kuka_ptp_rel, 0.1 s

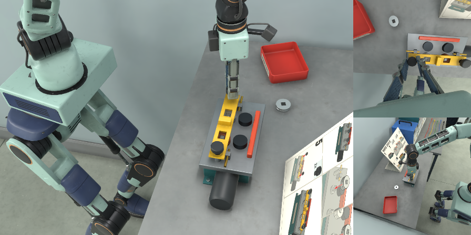R joints 35 36 64 99 -35 68 -170, 508 89 139, 0 0 -100, 48 -87 1, 28. Torso joints 330. Camera 772 -605 862, -36 57 -74, 89 44 -10

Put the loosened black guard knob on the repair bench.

PTP_REL {A1 0.95, A2 -0.14, A3 1.32, A4 -0.05, A5 0.20, A6 0.58, A7 1.96}
GRIP(0.3)
